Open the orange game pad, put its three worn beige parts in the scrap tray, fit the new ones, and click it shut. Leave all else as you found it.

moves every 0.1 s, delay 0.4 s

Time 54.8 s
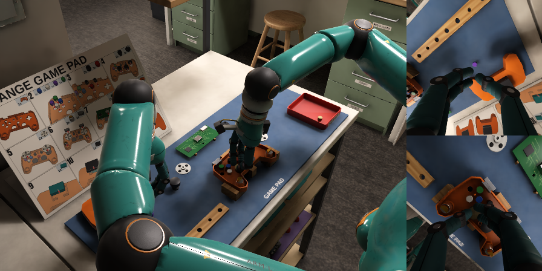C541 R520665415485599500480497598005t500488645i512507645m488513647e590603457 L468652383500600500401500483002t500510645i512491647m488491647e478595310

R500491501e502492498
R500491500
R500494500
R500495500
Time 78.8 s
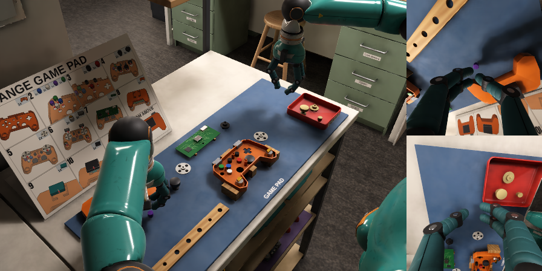C541 R555654483501600500583499445019t500481646i512518647m488517647e630598466 L468662383502598519401505484002t500510645i512491647m488491647e476601298

R480498500
R490498500
hold
hold
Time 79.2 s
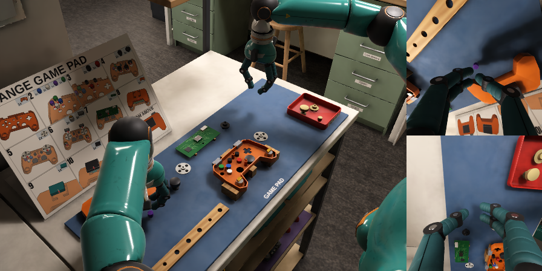C541 R536654484501600500584499445019t500481646i512518647m488517647e610598464 L468662383502598519401505484002t500510645i512491647m488491647e476601298

hold
L499506501
L499511502
L499511502
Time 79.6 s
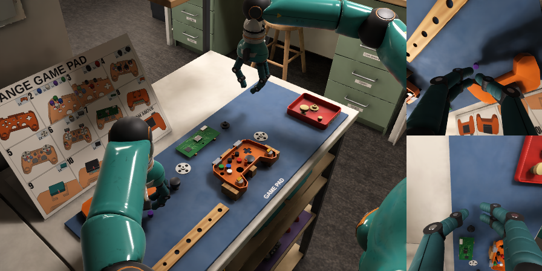C541 R533653484500600500584500445019t500481646i512518647m488517647e604599463 L468662383502598519401505484002t500510645i512491647m488491647e476601298

L499508501
L500505501
hold
L500500500
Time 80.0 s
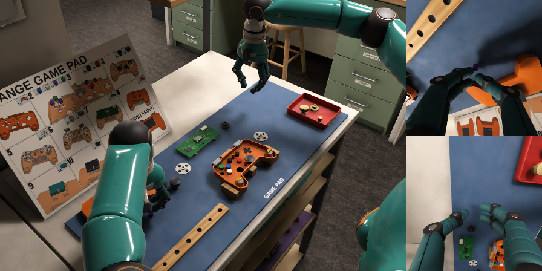C541 R533653484500600500583500445019t500481646i512518647m488517647e604599463 L467665384502598519401505484002t500510645i512491647m488491647e476602298

hold
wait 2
L500502499
L500504499
L500505499
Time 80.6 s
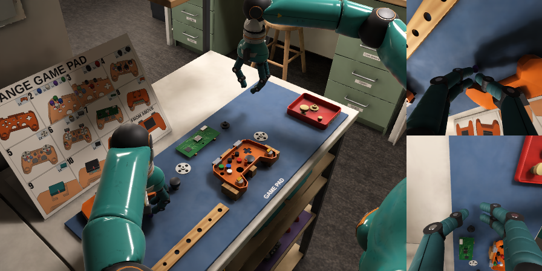C541 R533653484500600500583500445019t500481646i512518647m488517647e604599463 L467667384502598519401505484002t500510645i512491647m488491647e475603299

L500504500
hold
hold
hold
Lt500496501i500505500m500505500
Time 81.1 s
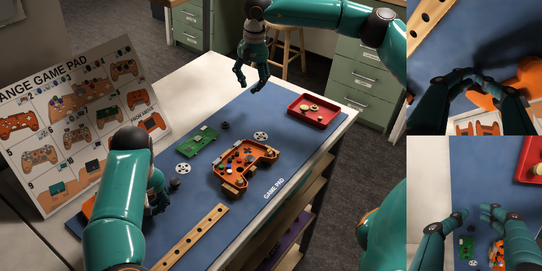C541 R533653484500600500583500445019t500481646i512518647m488517647e604599463 L467668384502598519401505484002t500510645i512491647m488491647e475604299

hold
Lt500496500i500505500m500505500
Lt500497499i500503499m500503499
Lt500496498i500504499m500503499
hold
